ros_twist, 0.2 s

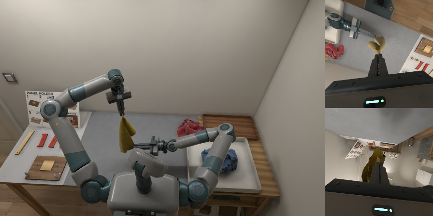R 444 124 189, 2 98 -18, -100 2 0, 3. L 499 183 447, 0 0 -100, -48 88 0, 3. Base. Camera -355 -85 1349, 71 2 -70, 5 -100 2

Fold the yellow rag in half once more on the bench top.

right_twist: {linear: {x: 0.000, y: 0.000, z: 0.000}, angular: {x: 0.00, y: 0.00, z: 0.00}}
right_gripper: {position: 0.000}
left_twist: {linear: {x: 0.000, y: 0.000, z: 0.000}, angular: {x: 0.00, y: 0.00, z: 0.00}}
left_gripper: {position: 0.006}
cmd_vel: {linear: {x: 0.000, y: 0.000}, angular: {z: 0.00}}
